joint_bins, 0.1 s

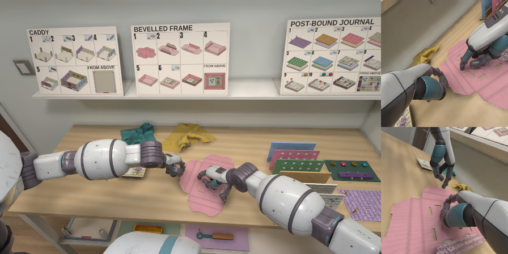R joints 55 64 -65 110 61 -32 2, 605 -238 804, 7 9 -99, 72 68 11, 0, tips 44 96 117, 40 136 150, 7 50 80. L joints 77 29 -82 110 35 -80 65, 603 -54 850, -15 6 -99, -95 26 16, 0, tips 45 -96 117, 40 -136 150, 8 -50 80. Torso joints 511. Base. Camera 35 -251 1653, 75 13 -65, 13 -99 -5

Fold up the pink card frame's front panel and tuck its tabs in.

128 128 128 128 128 128 128 0 128 128 128 128 128 128 128 128 128 128 127 128 129 128 127 128 0 128 128 128 128 128 128 128 128 128 128 128 128 128
